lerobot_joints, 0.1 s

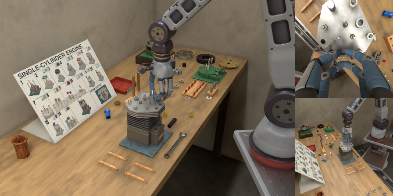R joints 30 13 124 0 43 37, 652 -210 185, 0 0 -100, 40 -92 0, 5, tips 18 -12 145, 18 10 145, -18 5 145, -18 -4 145. Torso joints 399. Base. Camera 755 753 761, -5 -85 -52, -100 6 0
{"j1.pos": 29.9, "j2.pos": 12.9, "j3.pos": 123.9, "j4.pos": 0.0, "j5.pos": 43.0, "j6.pos": 36.6, "grip.pos": 4, "thumb_x.pos": 17.7, "thumb_y.pos": -11.6, "thumb_z.pos": 144.7, "index_x.pos": 18.4, "index_y.pos": 9.8, "index_z.pos": 145.4, "middle_x.pos": -18.4, "middle_y.pos": 4.9, "middle_z.pos": 144.6, "ring_x.pos": -18.4, "ring_y.pos": -3.5, "ring_z.pos": 145.1, "t1.pos": 398.8, "forward.pos": 0.0, "left.pos": 0.0, "turn_left.pos": 0.0}

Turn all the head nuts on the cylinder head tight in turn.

{"j1.pos": 29.7, "j2.pos": 12.7, "j3.pos": 124.3, "j4.pos": 0.0, "j5.pos": 42.7, "j6.pos": 44.3, "grip.pos": 0, "thumb_x.pos": 18.7, "thumb_y.pos": 27.9, "thumb_z.pos": 114.6, "index_x.pos": 18.4, "index_y.pos": -43.4, "index_z.pos": 91.9, "middle_x.pos": -18.4, "middle_y.pos": -44.2, "middle_z.pos": 91.6, "ring_x.pos": -18.4, "ring_y.pos": 47.2, "ring_z.pos": 89.8, "t1.pos": 398.8, "forward.pos": 0.0, "left.pos": 0.0, "turn_left.pos": 0.0}
